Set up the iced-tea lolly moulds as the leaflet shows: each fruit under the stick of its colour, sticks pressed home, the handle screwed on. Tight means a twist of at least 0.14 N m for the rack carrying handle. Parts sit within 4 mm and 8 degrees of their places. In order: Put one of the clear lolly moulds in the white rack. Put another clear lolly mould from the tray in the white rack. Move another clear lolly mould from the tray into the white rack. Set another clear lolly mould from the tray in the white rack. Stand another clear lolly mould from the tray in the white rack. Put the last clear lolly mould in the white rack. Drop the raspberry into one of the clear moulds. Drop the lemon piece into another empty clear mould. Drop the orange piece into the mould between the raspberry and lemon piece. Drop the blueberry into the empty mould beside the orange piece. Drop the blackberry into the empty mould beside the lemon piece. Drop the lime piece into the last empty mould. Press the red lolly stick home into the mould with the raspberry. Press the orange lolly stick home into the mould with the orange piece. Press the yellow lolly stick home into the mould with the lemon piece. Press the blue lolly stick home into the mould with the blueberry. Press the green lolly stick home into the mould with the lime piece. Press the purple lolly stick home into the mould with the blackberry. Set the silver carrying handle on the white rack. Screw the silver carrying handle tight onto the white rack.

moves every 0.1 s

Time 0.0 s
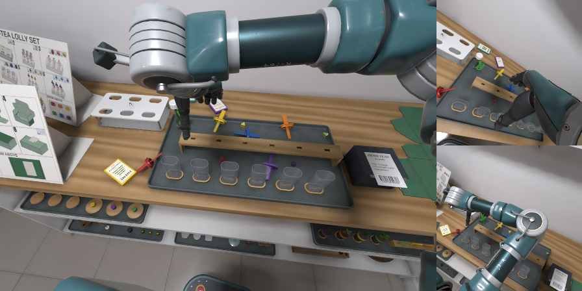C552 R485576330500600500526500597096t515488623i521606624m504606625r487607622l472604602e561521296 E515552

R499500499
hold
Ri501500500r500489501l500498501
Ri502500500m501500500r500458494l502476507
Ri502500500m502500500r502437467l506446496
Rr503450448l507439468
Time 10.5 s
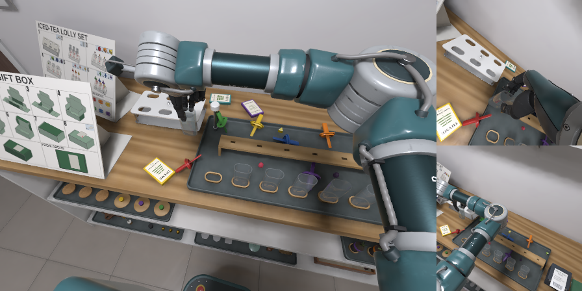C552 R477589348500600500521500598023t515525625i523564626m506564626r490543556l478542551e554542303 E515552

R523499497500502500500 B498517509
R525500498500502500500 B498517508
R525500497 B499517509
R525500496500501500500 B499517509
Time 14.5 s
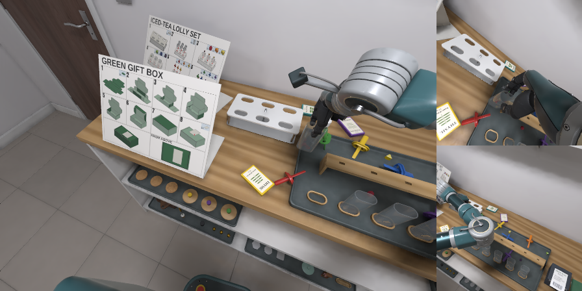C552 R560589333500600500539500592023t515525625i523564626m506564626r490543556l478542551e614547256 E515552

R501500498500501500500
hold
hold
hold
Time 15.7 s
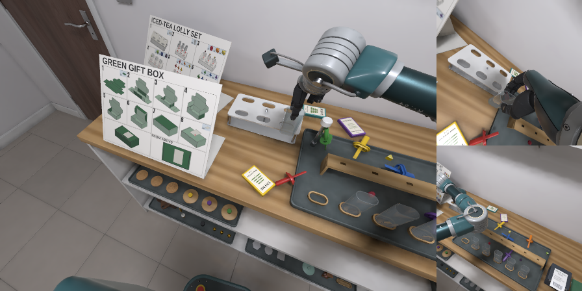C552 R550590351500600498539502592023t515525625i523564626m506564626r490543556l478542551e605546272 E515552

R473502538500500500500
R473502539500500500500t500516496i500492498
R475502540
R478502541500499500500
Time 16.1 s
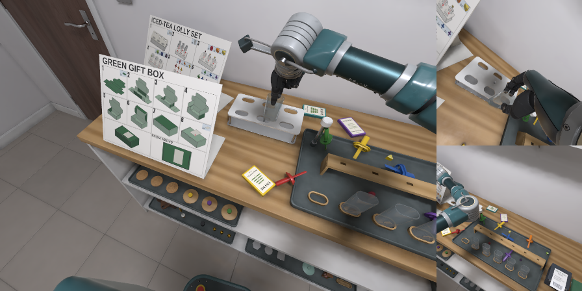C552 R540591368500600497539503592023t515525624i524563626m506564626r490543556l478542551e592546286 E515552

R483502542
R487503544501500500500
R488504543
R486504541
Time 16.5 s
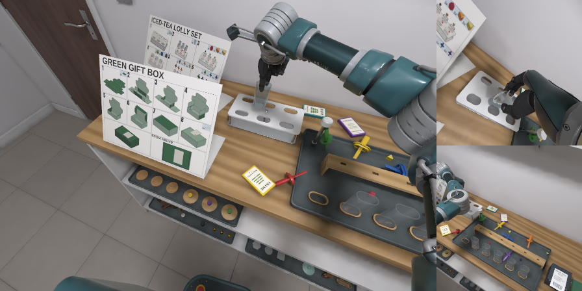C552 R534593388499600496538504592023t514525624i524563626m506564626r490543556l478542551e572548298 E515552

R486503542t502516496
R487503543
R489508539
R491515531
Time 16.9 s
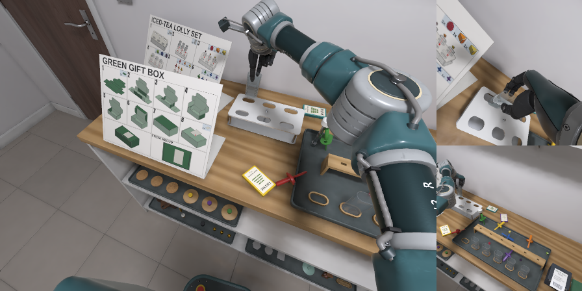C552 R530596403499600496538504592023t515525624i524563626m506564626r490543556l478542551e556549303 E515552

R495520517
R498519505
R501512499
hold
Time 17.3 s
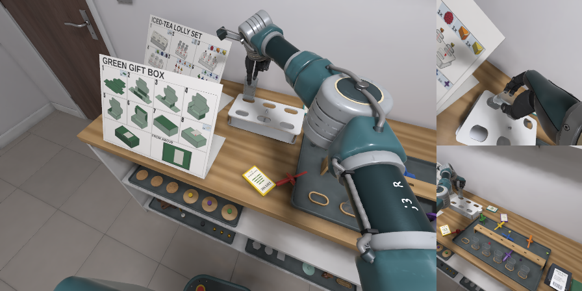C552 R529602406500600497538503592023t515525624i524563626m506564626r490543556l478542551e547553305 E515552

Rt503516496i498491497m500492497
hold
hold
hold
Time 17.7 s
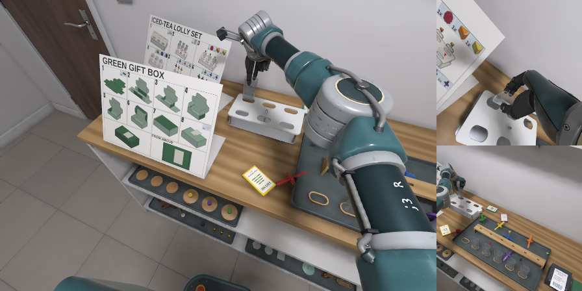C552 R529602406500600497538503592023t516525625i524563626m507564626r490543556l478542551e547553305 E515552

hold
R499499497
hold
hold
hold
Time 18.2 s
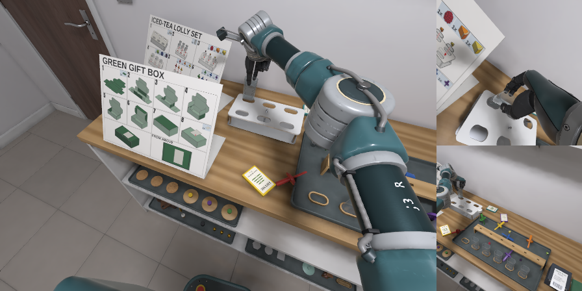C552 R529602406500600497539503592023t516525625i524563626m507564626r490543556l478542551e548553305 E515552

R499504498
R498508497
R499513497
R500515498
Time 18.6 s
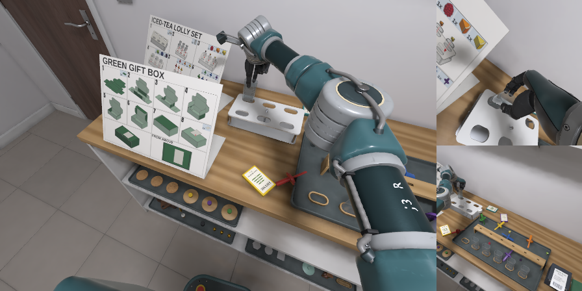C552 R529605406500600498539502592023t515525624i524563625m507563625r490543556l478542551e548554305 E515552

R499521499
R497524500
R496523499
R496522497
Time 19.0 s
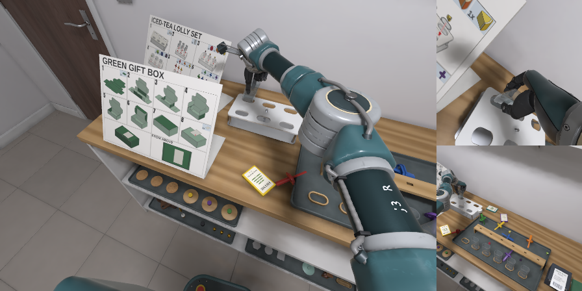C552 R529612407500600498539502592022t515526624i523562625m507563625r490543556l478542551e547558305 E515552

R497518497
R495517497
R492513497
Rt504512497m499491496
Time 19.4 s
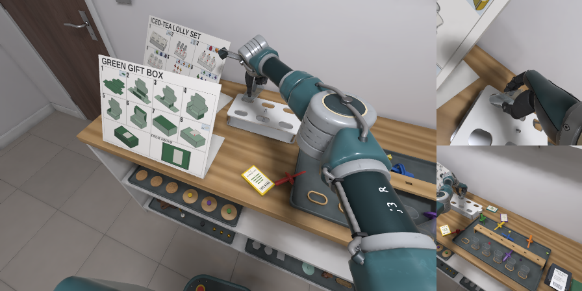C552 R530616407500600498539502592021t514529624i523563625m507565626r490543556l478542551e546560305 E515552

R490507497
hold
hold
R491502497
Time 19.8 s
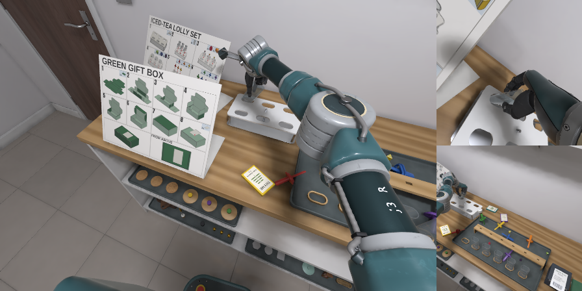C552 R530616407500600498539502592021t513529623i523563625m506565625r490543555l478542551e545560306 E515552

R491498497t506511498m499489496
R490492496
R490486496
R492481496
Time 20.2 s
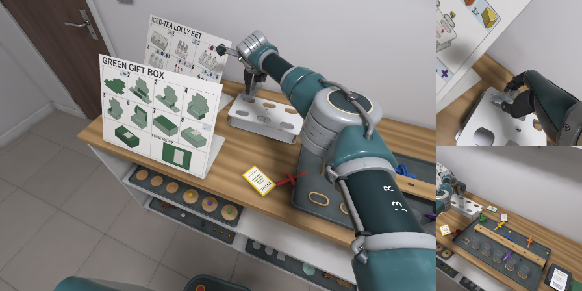C552 R528612406500600498539502592022t517528624i524564626m506565626r490542555l478542551e547558304 E515552

R497479496
R500483497
R501489498t500513496m500492496
hold
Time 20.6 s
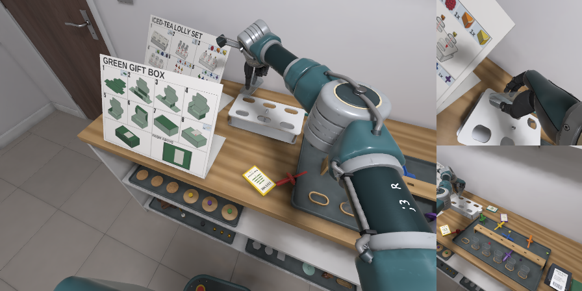C552 R529606406500600497539503592021t518526625i523563625m506563625r490543556l478542551e548555305 E515552

hold
Rt499515496m500494497
R499499498
R500498498
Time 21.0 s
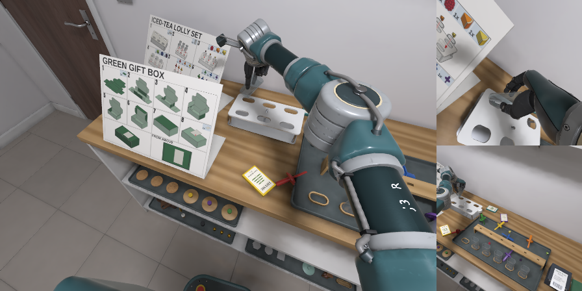C552 R529606406500600497538503592021t518526624i523563625m506563625r490543556l478542551e548555305 E515552

R502493497500500499500
R506489496500500498500
R516491492499499494500t498514496i499492498
R525496487497498490500
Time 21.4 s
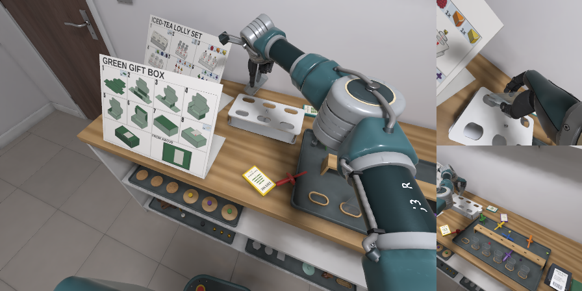C552 R534603404506600496538501593022t517526624i524563625m506563625r490543556l478542551e552553304 E515552

R530498485497498488500
R531498485497498488500
R531498485497498488500
R531499485497499488500
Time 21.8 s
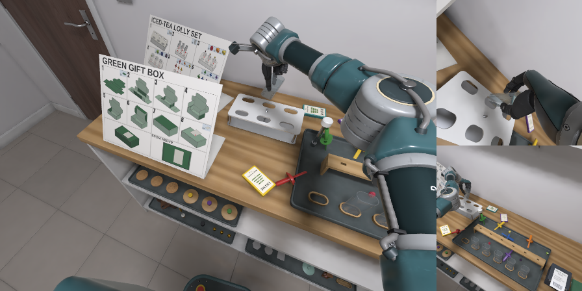C552 R547603398523597492535499594022t517526624i524562625m506563625r490543556l478542551e561551302 E515552

R530500485497499487500
R530500485497498488500
R530500486497498488500
R529501487498498488500
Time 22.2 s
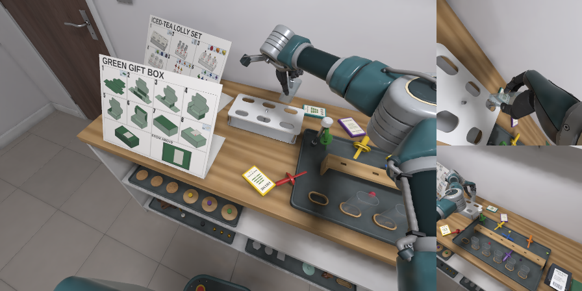C552 R563603392542590490532496595022t517526624i524562625m506563625r490543556l478542551e571548298 E515552

R520509490498499491500t498515496i499494498m500494498
R512518493498499494500
R505521497e500516501
R502517499500500499500
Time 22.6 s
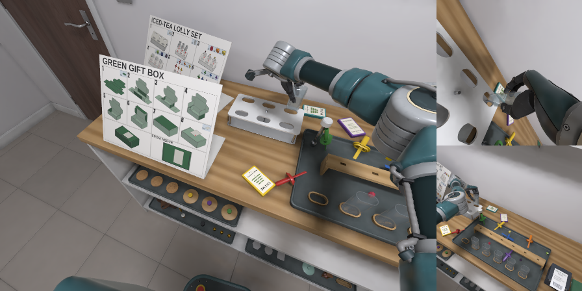C552 R567610390546588488531496595022t516526624i523562625m506563625r490543556l478542551e573552298 E515552

R500509499
hold
hold
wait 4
R498499500
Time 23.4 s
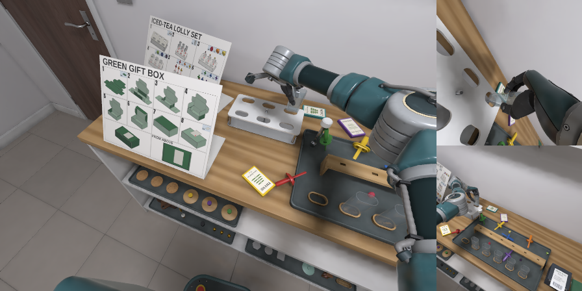C552 R567612390546588488531496595022t516526624i523562625m506563625r490543556l478542551e573554298 E515552

hold
hold
hold
R499500499500501500500
R498500499501503500500
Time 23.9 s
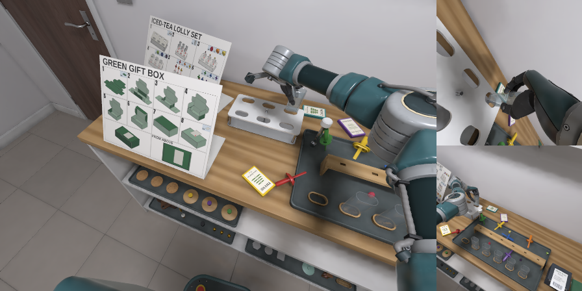C552 R567612391546588488532496595022t516526624i523562625m506563625r490543556l478542551e572554298 E515552

R497500499501505499500
R497500499501506499500
R498502499
R499503499500502500500t497515496
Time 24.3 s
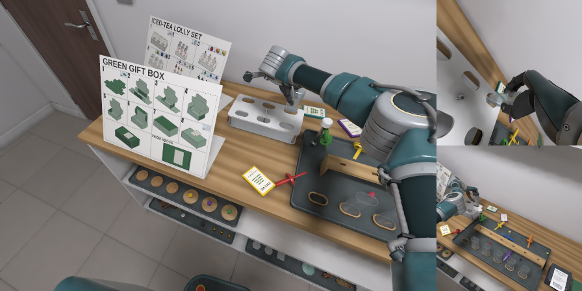C552 R566612391546588486538495592022t516526624i523562625m506563625r490543556l478542551e570555299 E515552

R499503499
R498502499
R498502499
hold
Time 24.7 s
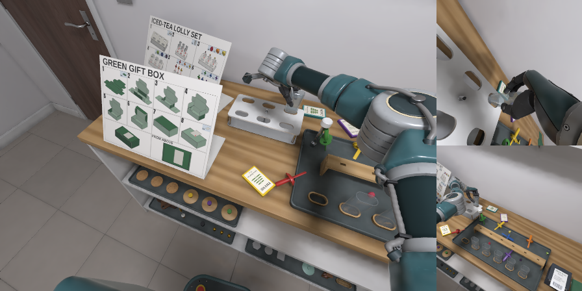C552 R566614391546588486539495592022t515526624i523562625m506563625r490543556l478542551e569555300 E515552

R499500499
Rt498513497i500495499m500495498
Rt498511497i500497499m500496498
hold
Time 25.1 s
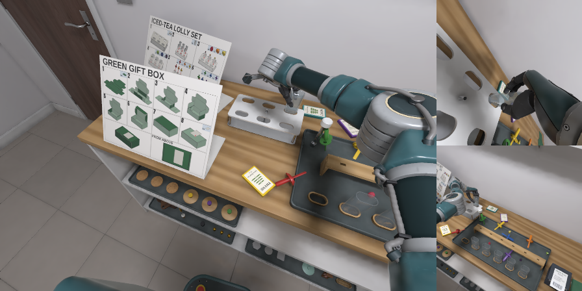C552 R566614391546588486539495592022t515525624i524562625m507563625r490543556l478542551e569555300 E515552

hold
R498501499
R498503499
R499505499
